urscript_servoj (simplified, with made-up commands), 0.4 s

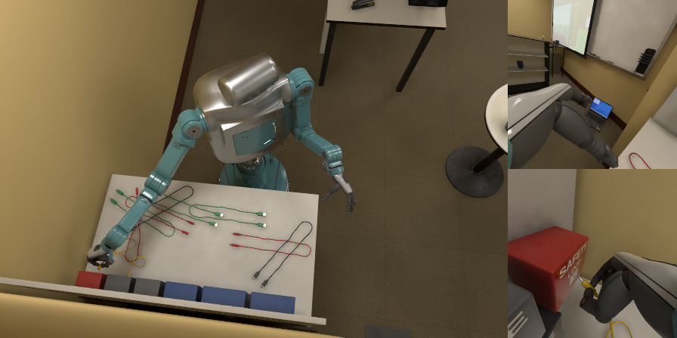R joints 28 44 37 61 -12 -72 82, 362 -816 143, 40 -24 -88, -51 -86 0, 0, tips 20 35 107, 19 55 108, 7 45 63. L joints 11 -1 4 124 10 -69 57, 530 197 192, 53 -62 -58, -76 -65 0, 96, tips 15 12 123, 21 -106 124, 4 -106 125. Torso joints 380. Base. Camera 861 -245 1781, -37 11 -92, 39 92 -4
right: servoj([0.4862, 0.7694, 0.6447, 1.0671, -0.2175, -1.2615, 1.4331])
right: rq_move(255)
right: set_thumb([0.020, 0.035, 0.107])
right: set_index([0.019, 0.055, 0.108])
right: set_middle([0.007, 0.045, 0.063])
left: servoj([0.1954, -0.0152, 0.0715, 2.1558, 0.1722, -1.1993, 0.9939])
left: rq_move(0)
left: set_thumb([0.015, 0.012, 0.123])
left: set_index([0.021, -0.106, 0.124])
left: set_middle([0.004, -0.106, 0.125])
set_torso([0.380])
set_base([0.000, 0.000, 0.0000])

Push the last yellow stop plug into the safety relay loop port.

right: servoj([0.4818, 0.7730, 0.6472, 1.0692, -0.1974, -1.2512, 1.4077])
right: set_thumb([0.020, 0.045, 0.102])
right: set_index([0.020, 0.046, 0.103])
set_base([0.000, 0.000, 0.0003])
